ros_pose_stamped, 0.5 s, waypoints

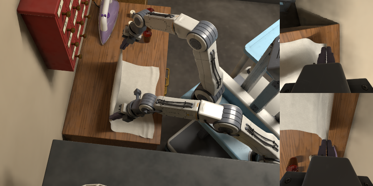R 431 -627 179, 27 -26 -93, 66 -65 38, 2. L 691 -362 175, 43 -43 -79, 56 -56 61, 2. Camera 926 70 1440, -29 -32 -90, -78 63 2
right_pose: {position: {x: 0.4307, y: -0.6274, z: 0.1792}, orientation: {x: 0.906, y: 0.376, z: 0.075, w: 0.177}}
right_gripper: {position: 0.0019}
left_pose: {position: {x: 0.6908, y: -0.3616, z: 0.1747}, orientation: {x: 0.875, y: 0.361, z: 0.124, w: 0.298}}
left_gripper: {position: 0.0020}

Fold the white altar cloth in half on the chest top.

right_pose: {position: {x: 0.3994, y: -0.5916, z: 0.1515}, orientation: {x: 0.913, y: 0.380, z: 0.056, w: 0.137}}
right_gripper: {position: 0.0000}
left_pose: {position: {x: 0.6580, y: -0.3272, z: 0.1480}, orientation: {x: 0.896, y: 0.369, z: 0.097, w: 0.229}}
left_gripper: {position: 0.0000}
